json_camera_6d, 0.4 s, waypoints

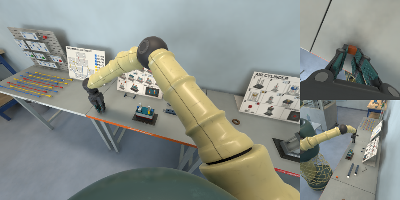R -368 68 885, 0 70 71, 100 1 0, 22. Base. Head -6 45. Camera 705, 0 -70 -71
{"arm": {"position": [-0.368, 0.068, 0.885], "rotation": [0.007, -0.711, 0.704, 1.000, 0.006, -0.005], "gripper": 0.022}, "base": [0.000, 0.000, 0.000], "head": [-0.106, 0.790]}

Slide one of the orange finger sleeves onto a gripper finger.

{"arm": {"position": [-0.368, 0.066, 0.883], "rotation": [0.007, -0.709, 0.705, 1.000, 0.006, -0.004], "gripper": 0.010}, "base": [0.000, 0.000, 0.001], "head": [-0.105, 0.790]}
